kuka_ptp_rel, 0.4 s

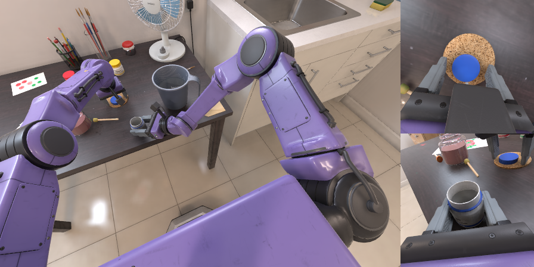R joints 110 9 30 101 142 -47 1, 554 54 26, 53 79 -31, 83 -56 0, 53. L joints 98 -9 20 28 -16 -61 50, 744 110 23, 37 6 -93, 15 -99 0, 73. Torso joints 625. Camera 113 -27 576, 48 -21 -85, -40 -92 0

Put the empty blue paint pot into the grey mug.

R: PTP_REL {A1 0.36, A2 -0.22, A3 -0.11, A4 0.10, A5 0.22, A6 0.54, A7 -0.15}
R: GRIP(78.6)
L: PTP_REL {A1 2.07, A2 0.56, A3 0.15, A4 2.09, A5 0.23, A6 -0.08, A7 0.07}
